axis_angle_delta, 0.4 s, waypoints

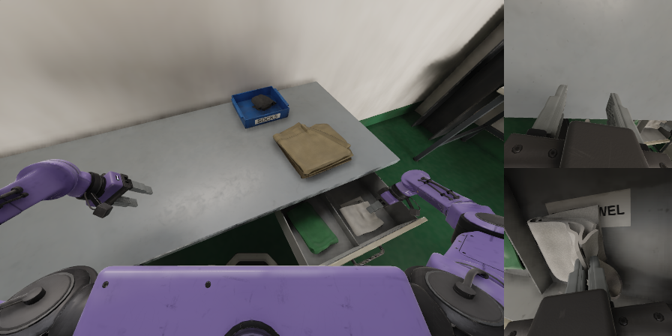R 381 -557 691, -20 35 -91, 33 -85 -41, 7. L 337 363 945, 20 -32 -93, 50 -78 37, 55. Base. Head 0 57. Camera 120 0 1454, 54 0 -84, 0 -100 0

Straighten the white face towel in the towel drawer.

right position: -2.7 6.8 4.2; rotation: 0.92 0.39 0.00 6.0
base: 0.0 0.0 0.0
